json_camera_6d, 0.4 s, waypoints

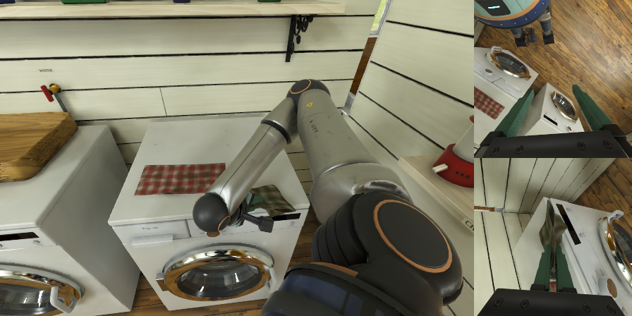R 57 122 574, 45 11 89, -38 92 8, 8. L -357 143 109, 0 77 63, -63 49 -60, 80. Camera 1361, 0 -77 -63
{"right": {"position": [0.057, 0.122, 0.574], "rotation": [0.809, 0.372, -0.454, -0.378, 0.922, 0.081], "gripper": 0.008}, "left": {"position": [-0.357, 0.143, 0.109], "rotation": [0.780, 0.396, -0.485, -0.626, 0.494, -0.603], "gripper": 0.080}}

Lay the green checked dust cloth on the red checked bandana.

{"right": {"position": [0.058, 0.149, 0.592], "rotation": [0.809, 0.370, -0.457, -0.380, 0.922, 0.073], "gripper": 0.005}, "left": {"position": [-0.357, 0.143, 0.109], "rotation": [0.779, 0.396, -0.485, -0.627, 0.494, -0.603], "gripper": 0.080}}
